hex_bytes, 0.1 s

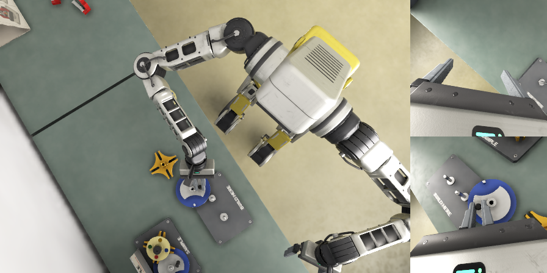R -8 1055 -40, 8 78 -62, -100 9 -2, 13. L 329 992 -279, -20 90 -40, -89 0 45, 110. Base. Camera 1115, 1 99 13, 100 -1 0

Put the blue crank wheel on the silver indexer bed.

8287FA7CE800800800FF8800800800800800800000800800800
